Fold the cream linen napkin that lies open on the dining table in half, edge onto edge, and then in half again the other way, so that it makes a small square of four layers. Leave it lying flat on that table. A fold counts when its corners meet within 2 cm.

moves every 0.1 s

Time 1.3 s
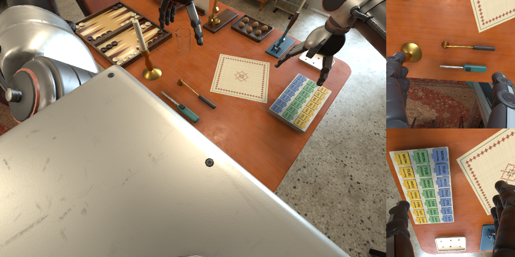C565 R593601353500600500426500568126t500425645i523574647m500574647r477574647e606553269 L490579375500600500574500432126t500576645i523426647m500426647r477426647e409533363 E543565

hold
E490495
E464483
E433469
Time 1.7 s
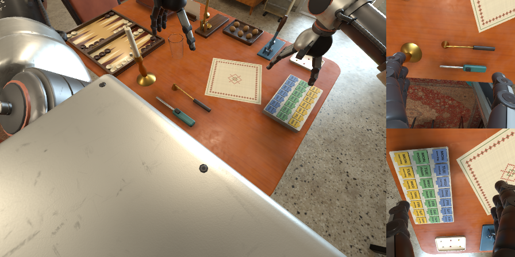C563 R583601360500600500421500562126t500425645i523574647m500574647r477574647e603554277 L479580373500600500579500438126t500576645i523426647m500426647r477426647e399534354 E538563

E410458
E406456
E424465
hold
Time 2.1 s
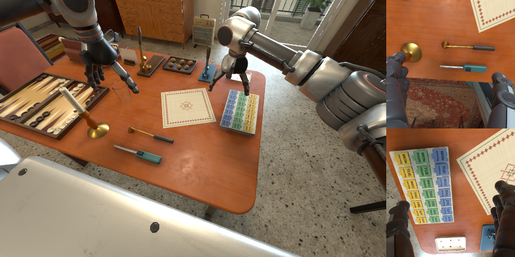C553 R532605379500600500404500529126t500425645i523574647m500574647r477574647e580557309 L430583354500600500596500471126t500576645i523426647m500426647r477426647e362537307 E517553

hold
hold
hold
hold
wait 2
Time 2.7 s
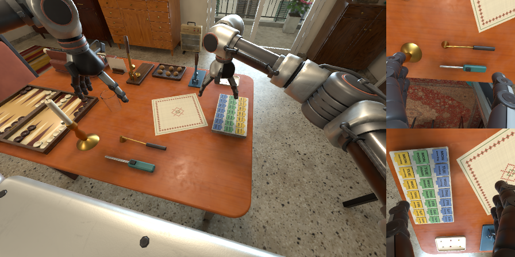C552 R526605380500600500403500525126t500425645i523574647m500574647r477574647e577557312 L424583350500600500597500475126t500576645i523426647m500426647r477426647e359537301 E514552

B500498500
B500491500
B500479500
B500466500
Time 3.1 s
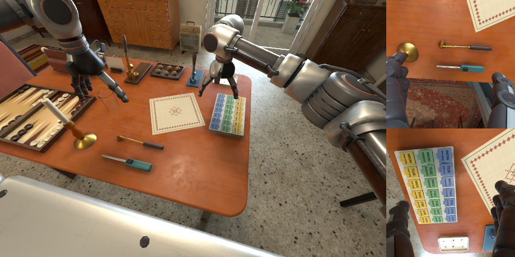C552 R526605380501600500403501525126t500425645i523574647m500574647r477574647e576557312 L425584350501600500597499475126t500576645i523426647m500426647r477426647e358537301 E514552

B500455501
B500447501
B500441501
B500438501
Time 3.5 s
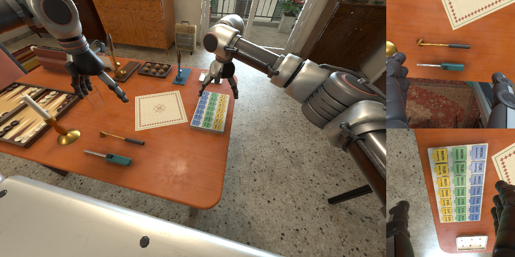C552 R526605380500600500403500525126t500425645i523574647m500574647r477574647e574557313 L425583350500600500597500475126t500576645i523426647m500426647r477426647e356537302 E514552

B500437501
B500439500
B499443500
B499450501
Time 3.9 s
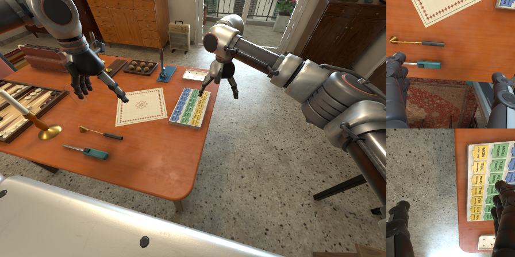C552 R525605380500600500403500525126t500425645i523574647m500574647r477574647e574557313 L424583350500600500597500475126t500576645i523426647m500426647r477426647e356537302 E514552

B500459501
B500470500
B500481500
hold
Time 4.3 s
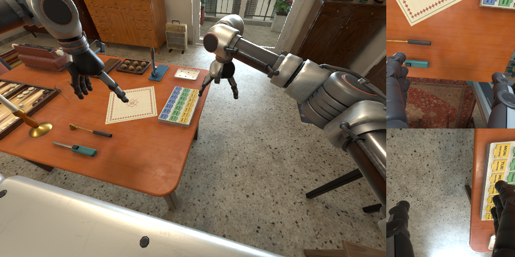C552 R525605380500600500403500525126t500425645i523574647m500574647r477574647e576557312 L424583350500600500597500475126t500576645i523426647m500426647r477426647e358537301 E514552

hold
hold
hold
hold
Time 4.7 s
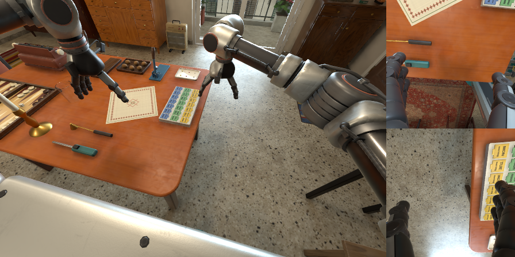C552 R526605380500600500403500525126t500425645i523574647m500574647r477574647e577557312 L424583350500600500597500475126t500576645i523426647m500426647r477426647e359537301 E514552

hold
hold
hold
R503500496 L496501501t500497500i500503500m500503500r500503500
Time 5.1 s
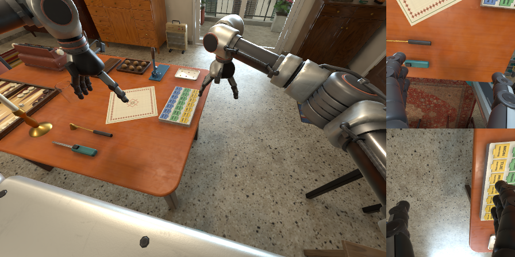C552 R526605380500600500403500525126t500425645i523574647m500574647r477574647e577557312 L424583351500600500597500475126t500576645i523426647m500426647r477426647e359537301 E514552

R507500491 L492502501t500491500i500509500m500509500r500509500
R513500484 L485503502t500488500i500512500m500512500r500512500
R518499477500498500500 L477505503500498500500t500489500i500511500m500511500r500511500
R520499474500491500500 L474506504500491500500t500492500i500511500m500511500r500511500
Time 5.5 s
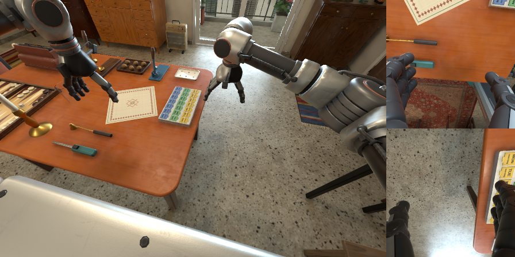C552 R532605372500600501402500522126t500425645i523574647m500574647r477574647e588559310 L416585352500600500598500478107t500564645i523439647m500439647r477439647e356540297 E514552

R520500473499484500500 L474506504500485500500t500493500i500511500m500511500r500511500
R521500473499481500500 L475505504500481501500t500494500i500511500m500511500r500511500
R521500474499481500500 L475506504500480501500t500494500i500511500m500511500r500511500
R521500474499481500500 L475507503500481500500t500493500i500511500m500511500r500511500
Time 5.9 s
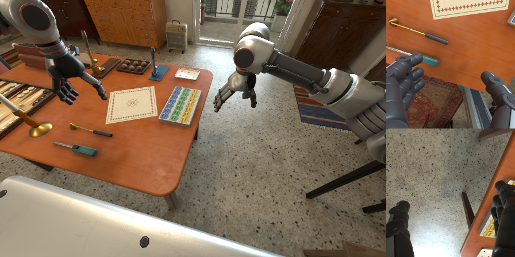C552 R541605360500600501400500494126t500425645i523574647m500574647r477574647e602561304 L405588353500600500600500507087t500557646i523452647m500452647r477452647e353544292 E514552

R520500474499480500500 L475508503500481500500t500492499i500511500m500511500r500511500
R520500474499480500500e528500484 L476511503500481501500t500491499i500511500m500511500r500511500
R521500474499480500500e529490483 L478514504500481501500t500490500i500512500m500512500r500512500
R521500474499481500500e530485481 L481517503500481501500t500490500i500505500m500505500r500505500
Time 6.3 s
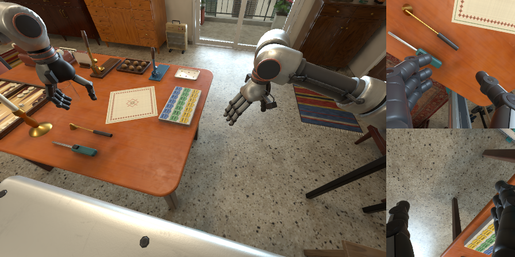C552 R550605349500600501407500464126t500425645i523574647m500574647r477574647e616560297 L395593355500600500594500535065t500548645i523465647m500465647r477465647e350548287 E514552

R520500474499481500500e528490480 L484520502500481500500t500490500i500505500m500505500r500505500
R520500474499481500500 L488523502501481500500t500490500i500503500m500503500r500503500
R521499474499481500500 L491525502501480500500t500489500
R521500474499481500500 L495526501500481500500t500492499i500506499m500506499r500506499
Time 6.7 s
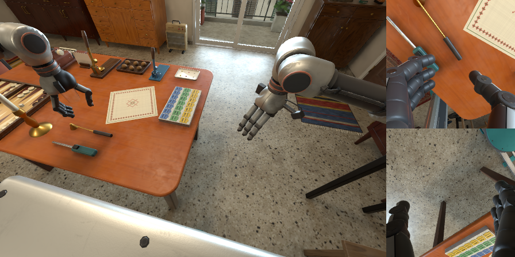C552 R559604337500600501421500439126t500425645i523574647m500574647r477574647e627558288 L390604356501600500579500561051t500537645i523468647m500468647r477468647e349551284 E514552

R520500474499481500500 L497526500500481501500t500499500i500501500m500501500r500501500
R520500474499481500500 L497526500500481501500t500498500i500501500m500501500r500501500
R521500474500481499500 L497526500500481500500t500498500i500498500m500498500r500498500
R521500474500481499500 L498526500500481500500
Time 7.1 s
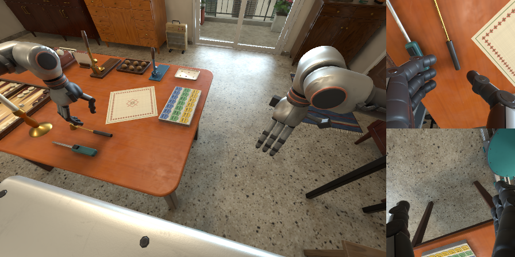C552 R569605325500600501442501418126t500425645i523574647m500574647r477574647e637559277 L389615356500600500558500582047t500534645i523470647m500470647r477470647e349552283 E514552

R520499474499481500500 L498526500500481500500i500499500m500499500r500499500
R520499474499481500500 L498526500501481500500
R521500474499481500500 L498526500501481500500
R520500474500485500500 L498526500500485500500
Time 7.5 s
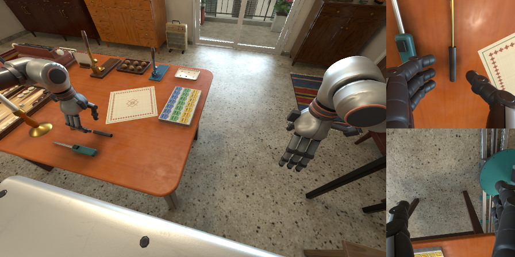C552 R578604314500600500468500405126t500425645i523574647m500574647r477574647e645558265 L388627356500600500532500595046t500533645i523469647m500469647r477469647e349553284 E514552

R520500475500490500500 L498525500500490500500
R517500479499495500500 L498522501500495500500
R513500483 L499517501500498500500
R508500489 L499511500
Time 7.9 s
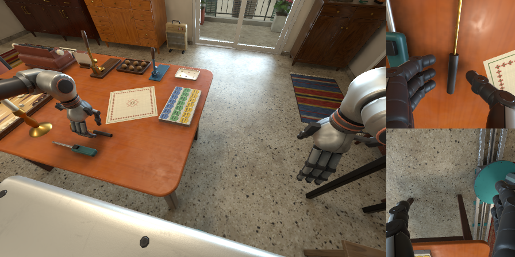C552 R584604305500600500474500403126t500425645i523574647m500574647r477574647e651558253 L387636356500600500525500597046t500533645i523469647m500469647r477469647e350554286 E514552

R505500494 L499506500
R502500497 L499503500
L500501500
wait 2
L500500500
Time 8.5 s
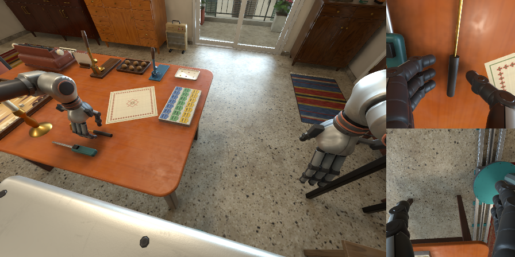C552 R585604304500600500474500403126t500425645i523574647m500574647r477574647e652558251 L387637356500600500525500597046t500533645i523469647m500469647r477469647e350554286 E514552

L501502500
L502504501
L503505501
L503505500
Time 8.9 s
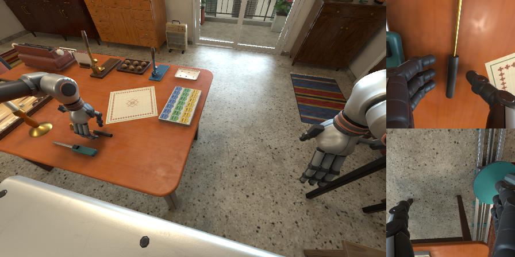C552 R585604304500600500474500403126t500425645i523574647m500574647r477574647e652558251 L388639356500600500525500597046t500533645i523469647m500469647r477469647e350554287 E514552

L502505500
L501505501
L501506500
L501506500
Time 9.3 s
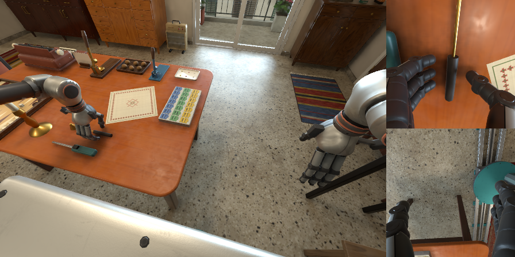C552 R585604304500600500474500403126t500425645i523574647m500574647r477574647e652558251 L389641356500600500525500597046t500533645i523469647m500469647r477469647e351554288 E514552

L500506500
L500505500
L500505500
L500506500
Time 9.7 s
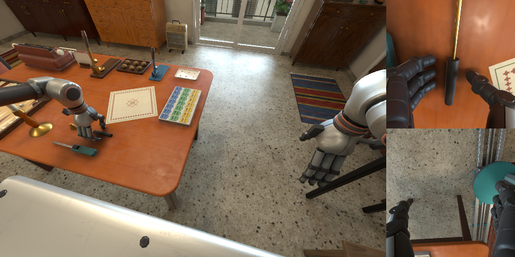C552 R585604304500600500474500403126t500425645i523574647m500574647r477574647e652558251 L389643356500600500525500597046t500533645i523469647m500469647r477469647e351554289 E514552

L500506500
L500500500
hold
hold
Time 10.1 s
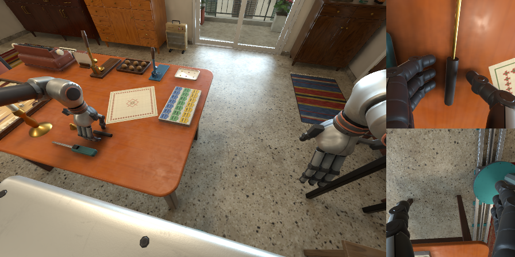C552 R585604304500600500474500403126t500425645i523574647m500574647r477574647e652558250 L389643356500600500525500597046t500533645i523469647m500469647r477469647e351554289 E514552

hold
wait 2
Lt500498500i500502500m500502500r500502500
Lt500495500i500505500m500505500r500505500
Li500505500
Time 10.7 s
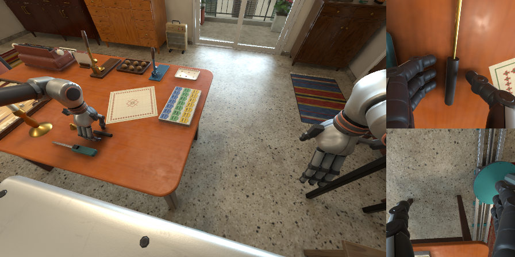C552 R585604304500600500474500403126t500425645i523574647m500574647r477574647e652558251 L389643356500600500525500597044t500532645i523470647m500470647r477470647e351554289 E514552

L500499500t500495500i500505500m500505500r500505500
Lt500495500i500505500m500505500r500505500
Lt500495500i500505500m500505500r500505500
Lt500495500i500505500m500505500r500505500
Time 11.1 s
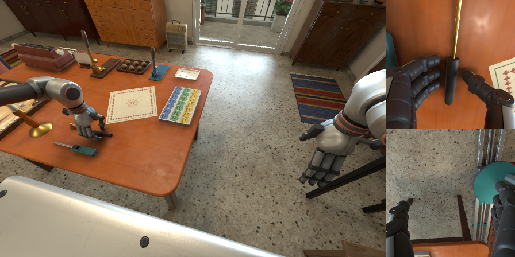C552 R585604304500600500474500403126t500425645i523574647m500574647r477574647e652558251 L389643356500600500525500597032t500526645i523476647m500476647r477476647e351554289 E514552

Lt500495500i500505500m500505500r500505500
Lt500495500i500505500m500505500r500505500
Lt500495500i500505500m500505500r500505500
Lt500495500i500505500m500505500r500505500
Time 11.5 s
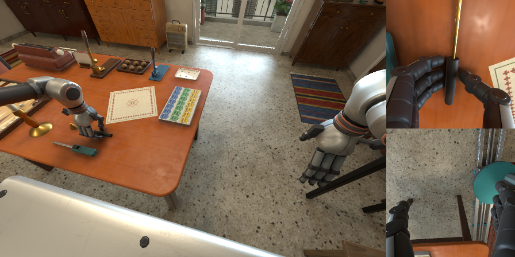C552 R585604304500600500474500403126t500425645i523574647m500574647r477574647e652558251 L389643356500600500525500597021t500521645i523482647m500482647r477482647e351554289 E514552

Lt500495500i500505500m500505500r500505500
Lt500495500i500505500m500505500r500505500
Lt500499500i500505500m500505500r500505500
Lt500495498i500502499m500502499r500502499
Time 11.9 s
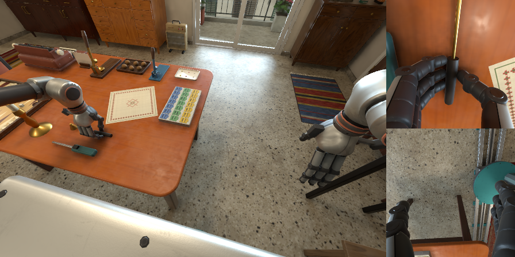C552 R585604304500600500474500403126t500425645i523574647m500574647r477574647e652558251 L389643356500600500525500597015t500519646i523486647m500486647r477486647e351554289 E514552

Lt500489496i500505498m500504498r500504498
Lt500483493i500506497m500506497r500506497
Lt500484493
Li500508497m500508497r500508497
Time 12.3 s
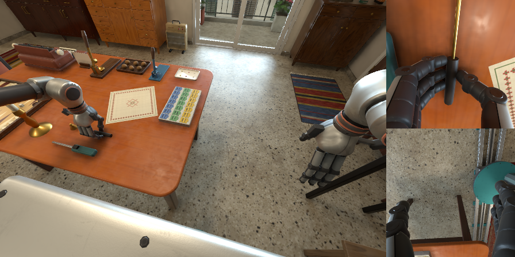C552 R585604304500600500474500403126t500425645i523574647m500574647r477574647e652558251 L389643356500600500525500597013t500517645i523486647m500486647r477486647e351554289 E514552

Lt500485494
L499500500r500509497
L495500502
L490500504
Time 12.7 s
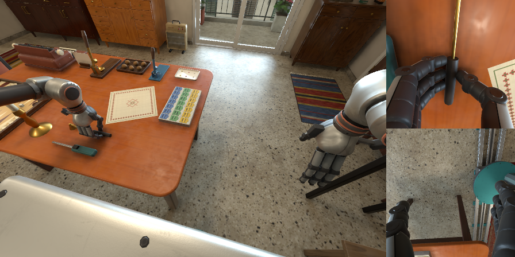C552 R585604304500600500474500403126t500425645i523574647m500574647r477574647e652558251 L387643357500600500525500597013t500516645i523486647m500486647r477486647e351554289 E514552

L481500507
L472500510
L468500512
L469500512
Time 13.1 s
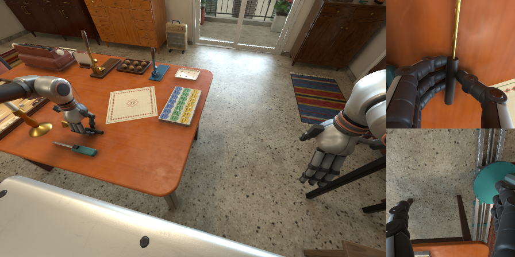C552 R585604304500600500474500403126t500425645i523574647m500574647r477574647e652558251 L375643361500600500525500597013t500516645i523486647m500486647r477486647e351554288 E514552

L473500510
L477500509
L483500506
L490500504
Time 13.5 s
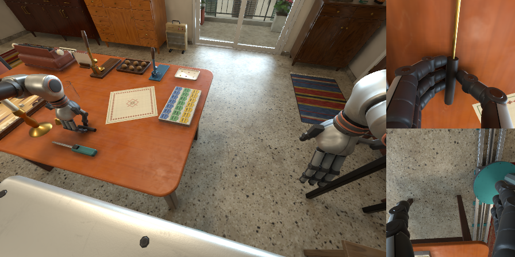C552 R585604304500600500474500403126t500425645i523574647m500574647r477574647e652558251 L366643365500600500525500597013t500516645i523486647m500486647r477486647e351555289 E514552

L495500502
hold
hold
hold
Lt500493498i500505499m500504499r500504499
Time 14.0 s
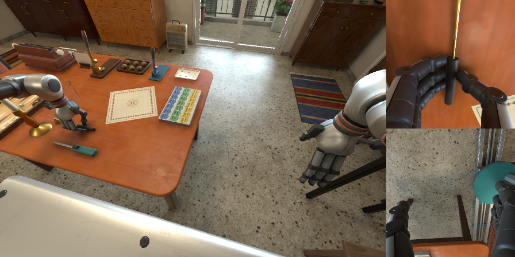C552 R585604304500600500474500403126t500425645i523574647m500574647r477574647e652558251 L365643365500600500525500597013t500516645i523486647m500486647r477486647e351555289 E514552

Lt500501500i500501500m500501500r500501500
Li500499500m500499500r500499500
Lt500501500i500498500m500498500r500498500
Lt500501500i500497500m500497500r500497500
